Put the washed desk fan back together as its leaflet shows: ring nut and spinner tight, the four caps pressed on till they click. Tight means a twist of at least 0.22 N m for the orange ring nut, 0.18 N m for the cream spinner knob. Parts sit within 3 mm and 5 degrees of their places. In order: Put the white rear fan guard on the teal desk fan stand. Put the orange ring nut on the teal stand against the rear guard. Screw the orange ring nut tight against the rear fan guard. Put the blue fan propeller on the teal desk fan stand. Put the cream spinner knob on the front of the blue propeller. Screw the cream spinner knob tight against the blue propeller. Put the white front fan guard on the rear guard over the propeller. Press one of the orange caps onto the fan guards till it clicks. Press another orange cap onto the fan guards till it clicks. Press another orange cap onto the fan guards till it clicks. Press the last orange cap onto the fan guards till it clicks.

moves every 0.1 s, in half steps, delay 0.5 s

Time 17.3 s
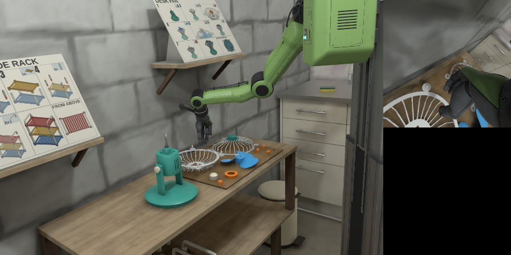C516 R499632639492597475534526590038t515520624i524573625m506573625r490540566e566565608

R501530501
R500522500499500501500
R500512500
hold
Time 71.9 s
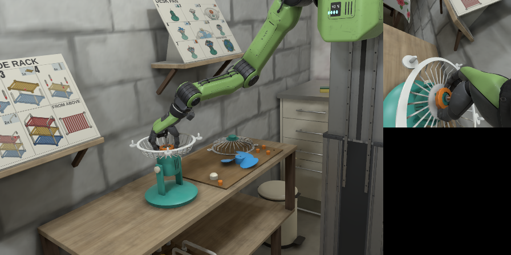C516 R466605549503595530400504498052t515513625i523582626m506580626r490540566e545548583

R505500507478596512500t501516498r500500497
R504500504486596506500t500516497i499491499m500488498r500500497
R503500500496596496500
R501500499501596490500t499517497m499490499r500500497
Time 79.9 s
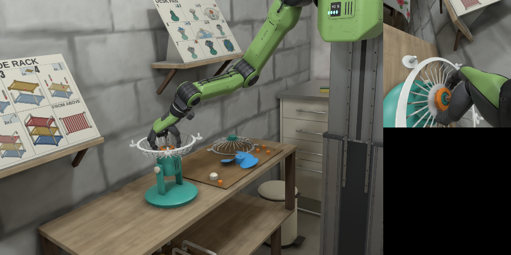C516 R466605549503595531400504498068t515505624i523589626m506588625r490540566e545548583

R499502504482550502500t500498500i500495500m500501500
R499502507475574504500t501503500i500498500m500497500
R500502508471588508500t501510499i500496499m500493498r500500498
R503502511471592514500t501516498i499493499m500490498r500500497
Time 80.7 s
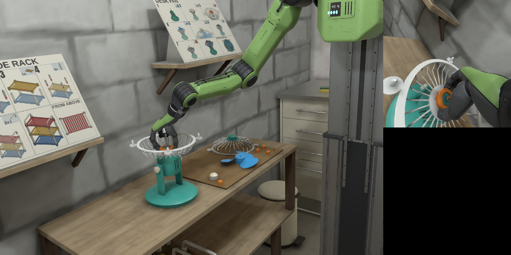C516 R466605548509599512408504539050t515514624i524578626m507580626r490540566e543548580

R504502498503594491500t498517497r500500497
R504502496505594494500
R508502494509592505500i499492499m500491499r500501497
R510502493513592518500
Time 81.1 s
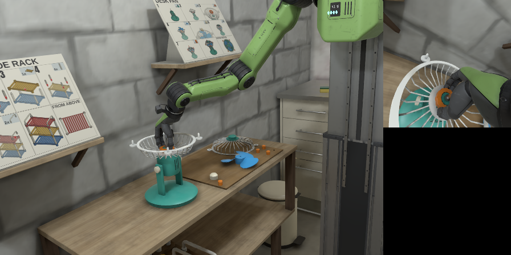C516 R466605549502600493445507583048t517516625i524578625m507579625r490540563e540548574

R508502491512572519500
R507502493507536510500t497517497r500501499
hold
hold
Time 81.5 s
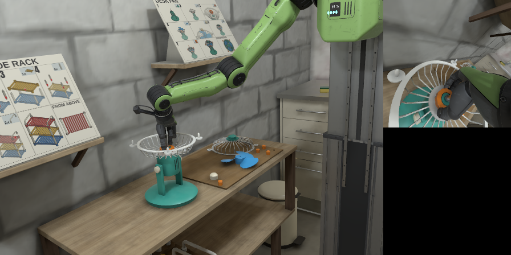C516 R466606550500600493510507599047t517515624i524576625m506578625r490540559e530543558

R504500496500502500500t498513498i499494499m500493499r500501499
R503500494500500500500t499504500i500498500m500497500r499500500
R503498494496482496500t500499500i500501500m500501500r500499500
R503494497493458490500t500498500i500502500m500502500r500499501
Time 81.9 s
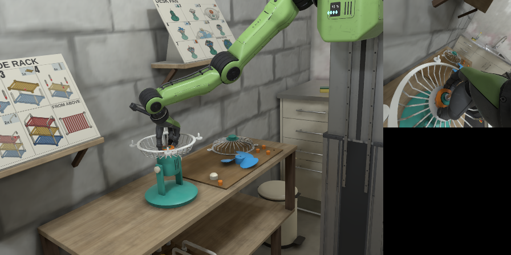C516 R466606550488599504556504583047t517515624i524577626m507578625r490542557e524537549

R500494500488432483500t499496500i500503500m500503500
R496496502488414481500t499496500i500503500m500504500
R494500503490406490500t499492500i499509500m500508500r500499504
R496500502494406503500i499509499r500499506
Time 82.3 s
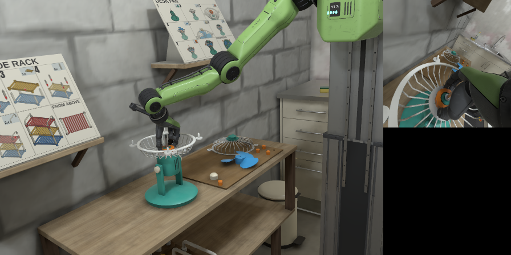C516 R466605549489599504556503583049t517515624i525578626m507579625r490542556e524537548

R500500500497406509500t499496500i499505499m499504500
R503500497502406507500r500500505
R501500496510404498500i500498500
R498502493519404488500
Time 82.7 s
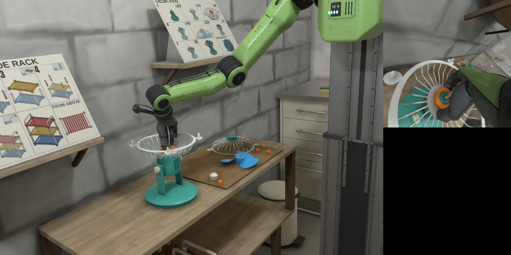C516 R467605549500600494517506598056t516511625i525583626m507583625r490541557e529542556

R495502490526406483500r500500501
R498502490529406486500
R503502491532406492500
R504502493531412496500
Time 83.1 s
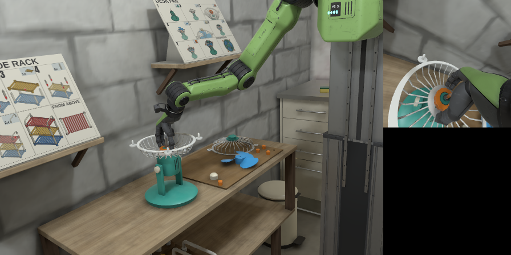C516 R466605549502600493450507586069t516505625i524589625m506589625r490540563e540548573

R504502496520444499500
hold
hold
hold
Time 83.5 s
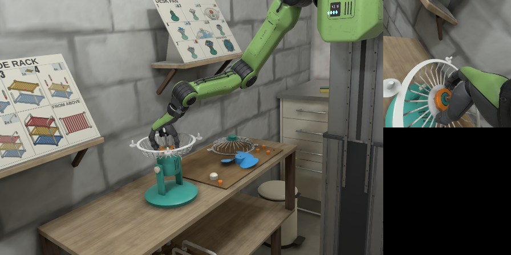C516 R466605549509598515406504534068t515505625i524588625m506589625r490540566e543548580

R500504497t500504500i500495500m500496500
R501504499499502499500t500511500i500487500m500488500
R500504500496516499500t500511500m500488500
R499502501487536499500t500511500i499500500m500488500
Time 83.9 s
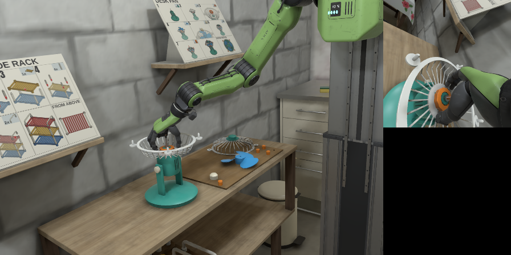C516 R466605549501595532400504493068t515505625i524588625m506589625r490540566e546548584

R499502504479562502500t500499500i499500500m500499500
R500502508472582504500t501506500i499497500m500496499r500500499
R500502511471592508500t501506499i500496500m500495498r500500498
R503502511472594512500t501509499i500494500m500493499r500500497
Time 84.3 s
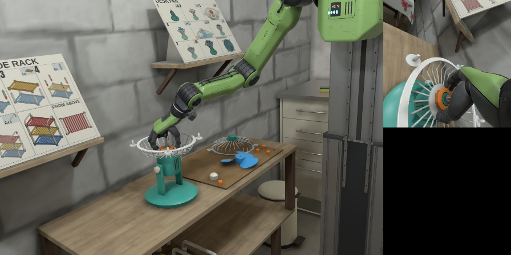C516 R466605548502595531400503495056t515512625i524584625m506581626r490540565e546548583

R505500510476596514500t500510498i500494499m500491498r500500497
R506502505483594509500t500512498m500490498
R503502503492594500500t499513498i499495499m500489498r500501498
R503502500498594493500t499514498i499495500r500501498
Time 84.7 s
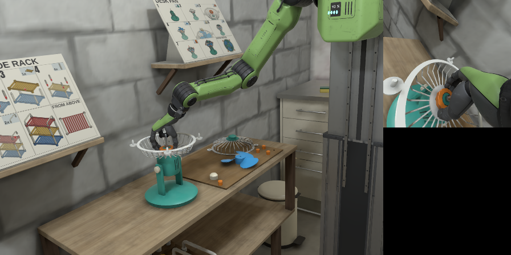C516 R466605548509599511408504540051t515515625i524582625m506580626r490540565e543548580

R504500498504594490500t499516498i499495500r500501498
R504500496507592493500t499517497i499494499
R507502495509592505500t499518497m499488498r500500498
R508502494513586518500t498519497i499493499
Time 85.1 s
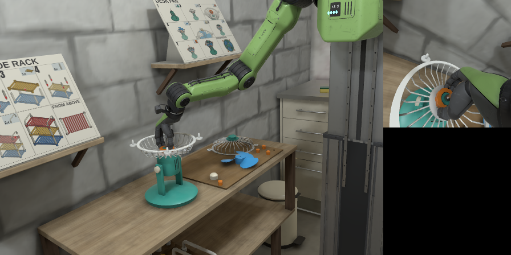C516 R466606549502600492446507584048t516516624i524578625m507579625r490540562e540548573

R508500494510556515500
Rt499521496i499491499m499486497r500501499
R504502496500504500500
Rt500523495i499491499m499485497r500501499
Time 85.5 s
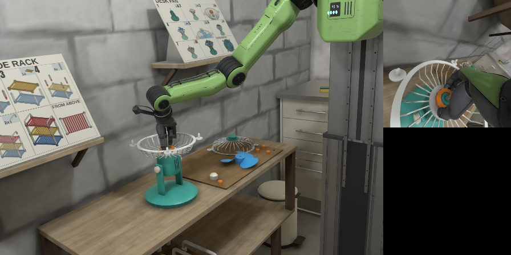C516 R466606549500600494520506598048t516516624i524578625m507579625r490542560e529543557

Rt500524495i499490499m499484497
Rt500519497i499493499m500488498r500500499
R505500494500502500500t500506499i499498499m500496499r500499500
Rt500499500i500501500m500501500r500500501
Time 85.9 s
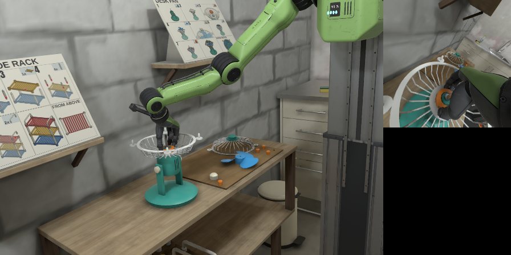C516 R466606550490600501550504586047t515516624i524578625m507579625r490542558e525538550

R504496496498486496500t500498500i500502500m499502500r500500501
R503494497495468493500t499497500i500503500m499503500
R500494500491446486500t499496500i499503500m500504500
R497496503491432483500t500491500i499509500m500508500r500499503
R497500503493424490500i499509500m500505500r500499505
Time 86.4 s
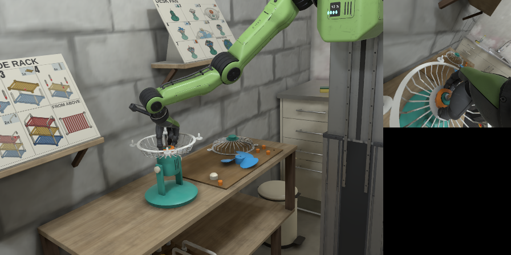C516 R466606549490600501551504586048t515516624i524578625m507579625r490542557e525538550

R499502501493424502500t500495500i500505500r500498506
R500500500496424507500r500499505
R501500499497430509500i500498500
R503500497499456507500
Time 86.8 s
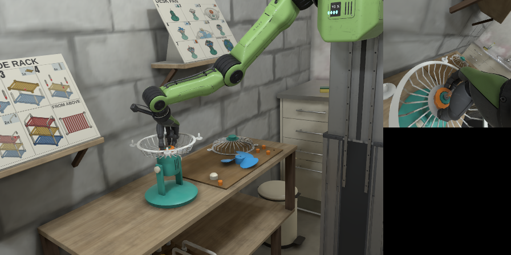C516 R466605549496600496531505595055t515512624i524582625m506583625r490542558e527541553

R501502496499484504500r500500501
hold
R499502499500500500500
hold
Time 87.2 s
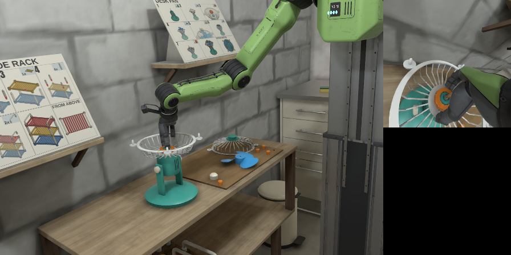C516 R466605549502600492476509597068t515505624i524590625m506588625r490540564e536547566

Rt500504500i500496500m500496500
R501502501t500512500i500488500m500488500
R500504503500508497500i500488500m500488500
R499504504501544493500t500511500i500488500m500488500
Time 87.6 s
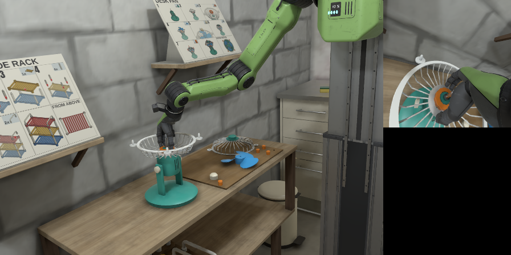C516 R466605549500600491457508590068t515505624i524588625m506588625r490540566e539548572

R499502499502574489500t500499500i499500500m500499500
R500500494503558491500t503511499i499498500m500498499r500500498
Rt506521496i498493498m499493497r500500497
Rt504525495i499488498m499487496
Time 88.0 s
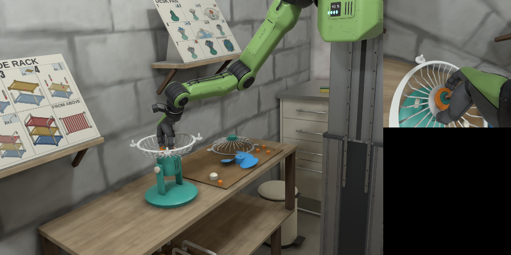C516 R466605549500600491457508590064t515507624i524586625m506586625r490540566e539548572

Rt504522495r500500497
R503500500500504500500t503525495i498485498m500484496r500500497
R500502500501522499500i498485498
R499502499503538497500r500500497
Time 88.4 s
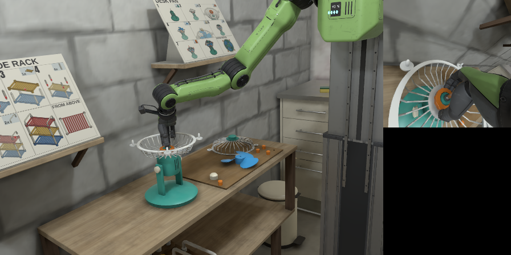C516 R466605549503600492493508599051t514514625i524579626m507580626r490540566e532545561

R503502497504546501500
R506502497506546505500t508526495r500501497
R506500497504530504500
hold
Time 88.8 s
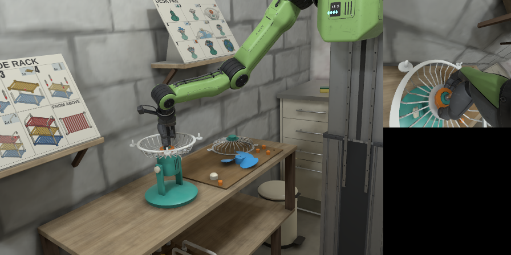C516 R466605549503600492494508599048t516516624i524579625m506579625r490540562e532545561

R504502498501504501500t511525495m498483496r500501498
hold
Rt513526495r500501499
Rt510520497i498490498m498487497
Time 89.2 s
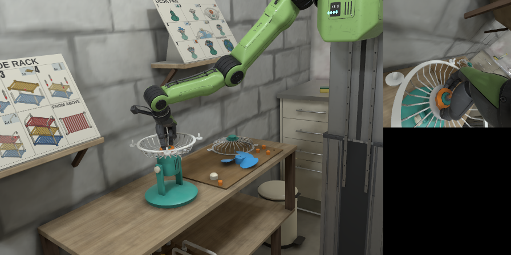C516 R465606549499600494524506597047t510516624i525577625m508580625r490541559e527541554

Rt503507499i499497499m499495499
R503500497t499499500i500501500m500501500r500499500
Rt500498500i500502500m500502500
Rt500497500i500503500m500503500
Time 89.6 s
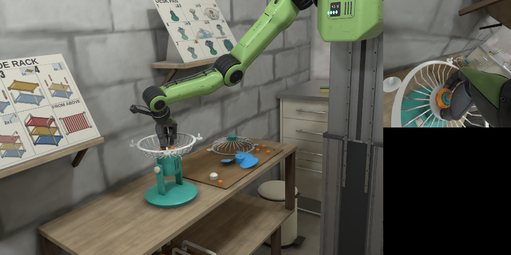C516 R465606549498600495528506596047t510517624i525577625m508580625r490542556e527540553

Rt500496500i500504500m500503500
Rt502490500i499510500m500509500r500499505
Rt504492501i498509500m499510500
R500500500i498505500m498509500r500499506
Rt503498500i499500500m498506499r500500506
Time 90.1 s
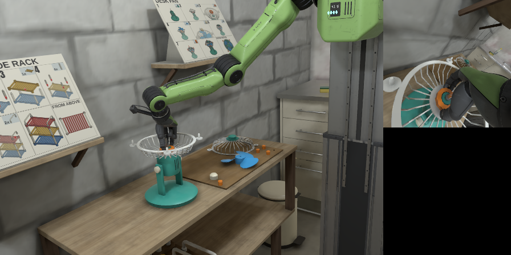C516 R465606549498600495528505596051t510515624i526579625m508582625r490542556e527540553

R500498500
R500482500501500499500t501500500r500500503
R500466500503498500500m500497501
R499462501502484504500m501494501
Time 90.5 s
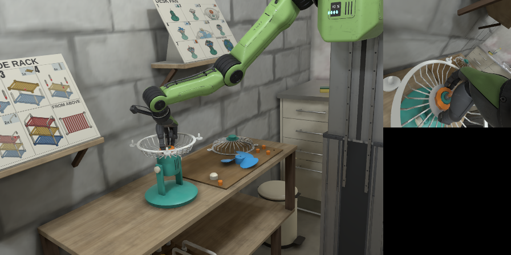C516 R466605549498600495529505596067t512507624i525589626m507589625r490541560e527540553

R501466501499470507500m501494501
R501462501498460511500
R504458501499456516500
R512454505502456515500
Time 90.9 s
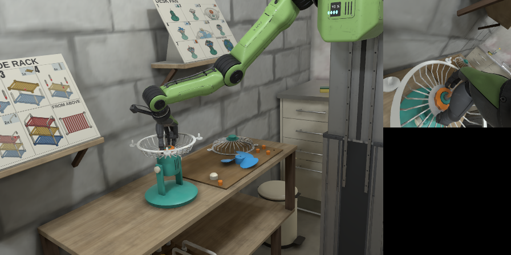C516 R466604549498600496529505596072t515505624i524589625m505595624r490540565e527540553

R526458510505458513500
R550472525510460510500
R576490538513462507500
R597498549516464504500
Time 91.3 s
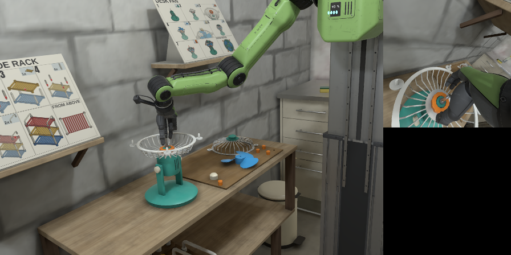C516 R466596549494600495510506599069t515505625i524589625m506589626r490540566e531544562

R607504555516466501500
R606522560514474494500
R597544563512482490500
R580570564507488487500
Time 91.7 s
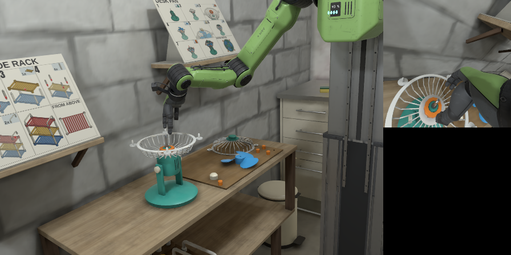C516 R471588552486599496478501598068t515505625i524589625m506589626r490540566e539546578

R566586567502492486500
R561594570499496486500
R561592573499498486500
R562588574498498487500
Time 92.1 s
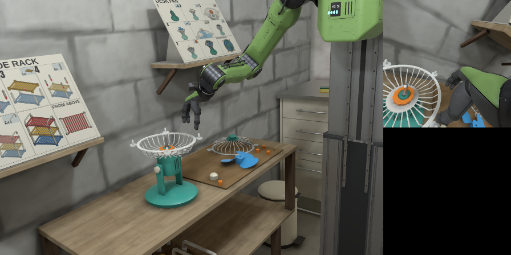C516 R493589564485599503455491589068t515505625i524589625m506589626r490540566e553542601

R564586575497498486500
R565580577497498486500
R565574577495498487500
R556558566495500490500
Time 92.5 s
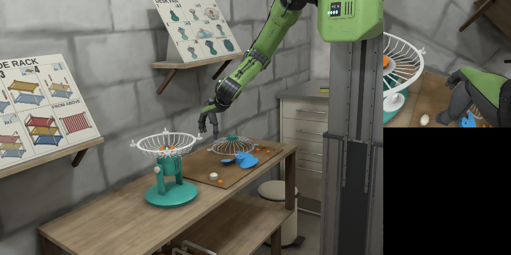C516 R508606579494600505448492585068t515505625i524589625m506589626r490540566e565537613

R541540547497500494500
R524522525498500496500
hold
hold
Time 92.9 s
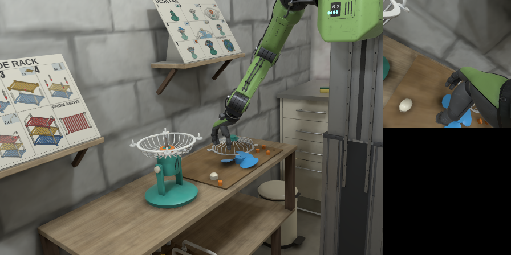C516 R522624595504600504446499584068t515505625i524589625m506589626r490540566e575534618

hold
hold
hold
R499498499
